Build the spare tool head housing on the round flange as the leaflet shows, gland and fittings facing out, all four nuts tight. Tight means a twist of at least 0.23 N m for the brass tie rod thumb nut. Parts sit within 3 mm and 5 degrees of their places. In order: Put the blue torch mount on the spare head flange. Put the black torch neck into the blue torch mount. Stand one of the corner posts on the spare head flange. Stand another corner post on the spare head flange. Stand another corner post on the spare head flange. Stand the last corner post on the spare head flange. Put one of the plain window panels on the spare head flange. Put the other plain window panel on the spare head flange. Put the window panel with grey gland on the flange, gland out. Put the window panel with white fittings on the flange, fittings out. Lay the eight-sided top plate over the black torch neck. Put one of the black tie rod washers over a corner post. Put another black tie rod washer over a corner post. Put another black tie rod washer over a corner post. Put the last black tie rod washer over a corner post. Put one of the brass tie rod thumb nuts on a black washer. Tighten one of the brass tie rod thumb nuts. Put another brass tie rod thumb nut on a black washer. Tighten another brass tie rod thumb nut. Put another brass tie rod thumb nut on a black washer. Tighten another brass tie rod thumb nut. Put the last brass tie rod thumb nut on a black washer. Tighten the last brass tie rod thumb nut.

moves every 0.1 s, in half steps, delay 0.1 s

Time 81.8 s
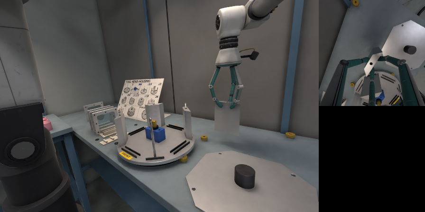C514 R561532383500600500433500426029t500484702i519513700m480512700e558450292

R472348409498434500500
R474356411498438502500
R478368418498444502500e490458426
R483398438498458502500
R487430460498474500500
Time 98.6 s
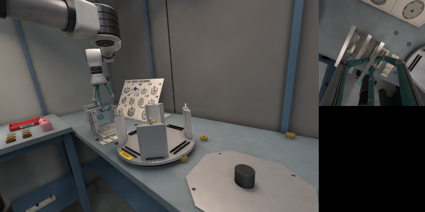C514 R416546451500600501565500424019t500487701i516506699m484506699e459462373

R533414467500510500500
R553398443500526500500
R570388421498542500500e574436427
R578384404498556500500e580434412
R580386394498564500500e580436398
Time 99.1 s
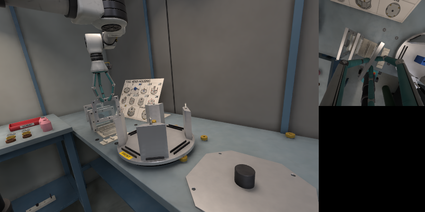C514 R424529442500600501554500416019t500486701i516506699m484506699e467453366

R582394384498566500500e580444384
R583402378498568500500e575452378
R585412372498568500500e569458369
R587420370498568500500e563466361
R589432364498568500500e555474355
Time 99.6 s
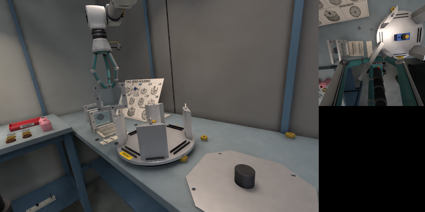C514 R441509419500600501512501401019t500486701i516506699m484506699e482442344

R591446360498568500500e547480347
R591464358498568500500e541492335
R593486358498566500500e531502331
R589512368498560500500
R580534386498550500500
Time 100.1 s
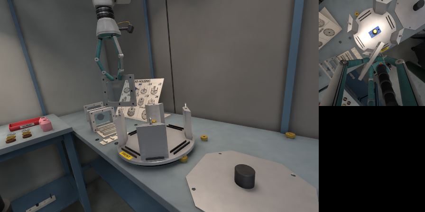C514 R459502392500600501467501406019t500486701i515506699m484506699e492438313

R560542415498534500500
R539538447498520500500
R519524472
R506512488
hold
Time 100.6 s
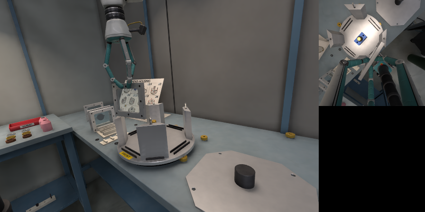C514 R470509378500600500450500414019t500486701i515506699m484506699e493443294

R498500498
hold
hold
R498496500
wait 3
R494502490506498494500
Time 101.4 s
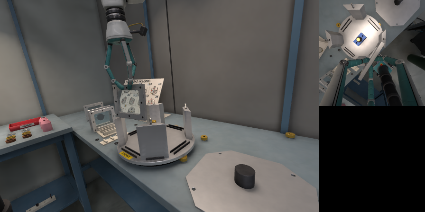C514 R470510378500600500449500414019t500486701i515506699m484506699e493443293

R490508484514498488500
R488520482514500488500
R486530488510504492500
R484542496504510498500
R482550500500518500500
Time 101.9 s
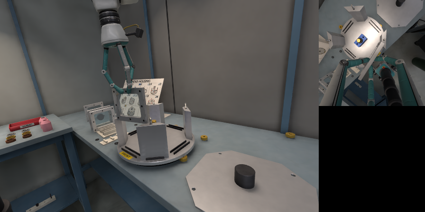C514 R469514376506600506449508414019t500486701i515506699m484506699e493445288

R480554496500524500500
R480556490500526500500
R482556488500528500500e500516492
R482558486500526500500
R484564488500520500500
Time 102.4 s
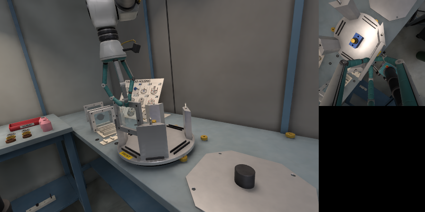C514 R466526374506600505435508424019t500486701i515506699m484505699e493449288

R484570488
R486564490
R488550492
R492530494
R494514496
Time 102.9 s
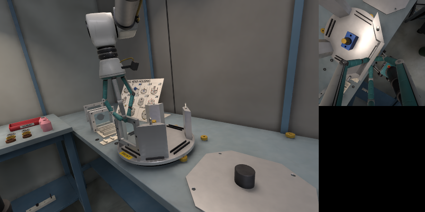C514 R464538372506600505431508428019t500486701i515506699m484505699e493453288

R496506498
hold
hold
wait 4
R496498500
R496502500
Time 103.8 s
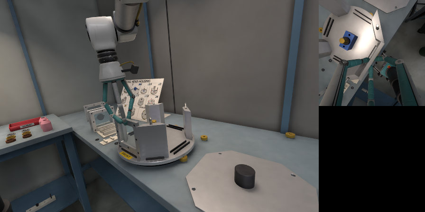C514 R464540372506600505431508428019t500486701i515506699m484505699e493454288

R496506500500502500500
R496508500
R498510500
R498510500
R498510500
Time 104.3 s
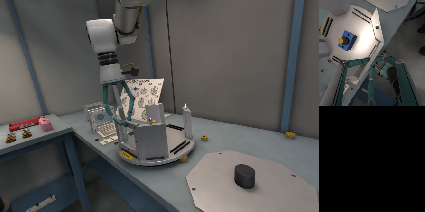C514 R464542372506600505431508428019t500486701i515506699m484505699e493455288

R496510500
R496508500
hold
hold
R498496500
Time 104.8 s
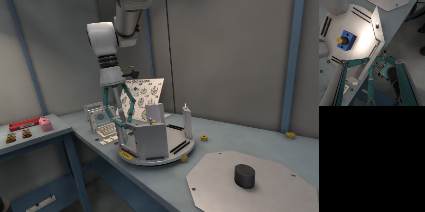C514 R464543372506600505431508428019t500486701i515505699m484505698e493456288

hold
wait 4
Rt500512496i500503500m501503501
R496494500t500504499i500501500m500501500
R496490500t500499500i501499500m499499500
R496484500t500496501i501497500m499497499
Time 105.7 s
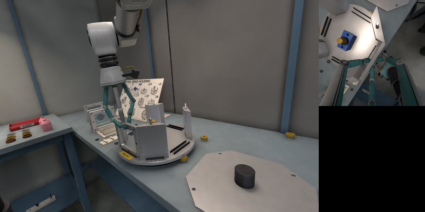C514 R464543372506600505431508428020t500487701i516509699m484509699e493456288

R496470500t500497500i502498500m498498499
R498456500500496500500t500498500i502500500m497500500
R502438504500482502500t500493499i505503500m494503500
R508422512498462502500t500487499i509507500m491508501
R515416526496440504500t500486499i511509500m489510501
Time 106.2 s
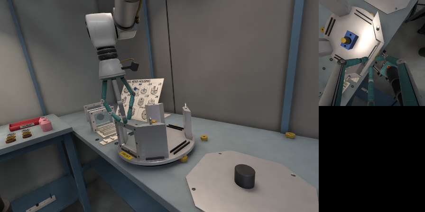C514 R464536372506600505434508425032t500478701i520509699m478509699e493454288

R521420538494426504500t500492499i507506500m493507500
R521444542496434504500i502502500m498502500
R519472538496452502500i499500500m502500500
R511490528498472500500m502499500
hold
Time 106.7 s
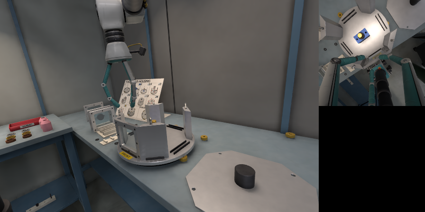C514 R468525379501600503468504405052t500468700i528516700m471516699e493450291

hold
hold
hold
B500500501
B501503507
B502507520
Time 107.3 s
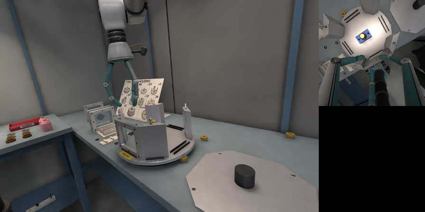C514 R469525380502600503472504404052t500468700i528516700m472516699e494450294

R496498502500500500500 B503513535
B504518548
B504522559
B505525568
B505526574
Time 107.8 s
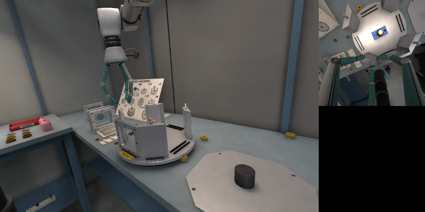C514 R458525401501600504485504401052t500468700i528516700m472516699e493450319

B506527577
R498498498 B505527576
B505526572
B504523565
B504519555
